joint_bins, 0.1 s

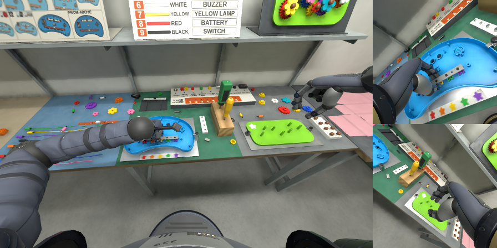R joints 93 91 -65 124 93 -79 21, 420 -361 267, 0 0 -100, 97 24 0, 26, tips 15 26 125, 24 67 125, 6 67 126, -10 40 66, -21 39 59. L joints 60 42 -74 128 32 -95 81, 469 124 51, 0 0 -100, -100 -9 0, 13, tips 15 -33 124, 24 -60 125, 6 -61 125, -10 -41 59, -21 -41 53. Torso joints 605. Base. Head 0 49. Camera 128 0 534, 66 0 -75, 0 -100 0

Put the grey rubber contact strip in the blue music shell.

128 128 128 128 128 128 128 69 128 128 128 128 128 128 128 128 128 128 128 128 128 128 128 127 127 128 127 127 125 131 0 128 128 128 128 128 128 128 128 128 128 128 128 128 128 128 128 128 128 128 128 128
